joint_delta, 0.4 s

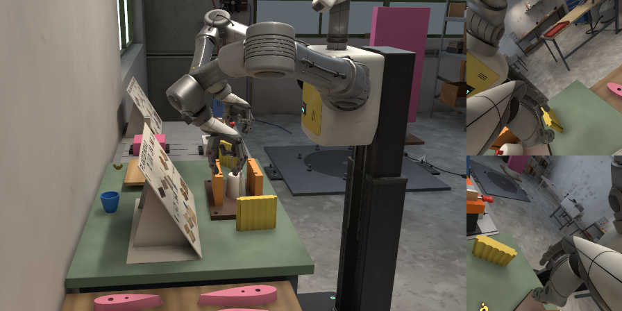R joints 99 64 -111 125 -57 80 39, 331 -213 988, -3 9 -100, -92 -39 -1, 45, tips 14 20 134, 26 81 135, 6 82 135, -11 43 71. L joints 98 68 -95 125 134 -85 -116, 425 238 1002, 0 0 -100, 100 -3 0, 35, tips 14 -25 134, 26 -76 136, 7 -76 135, -11 -43 71. Torso joints 722. Base. Camera 564 1466 1448, -12 -94 -31, -99 13 1

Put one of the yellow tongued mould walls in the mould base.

R491630466470411603270500t500500500i500500500r500500500 L500500500499500499500499t500500500m500500500r500500500 B500500500
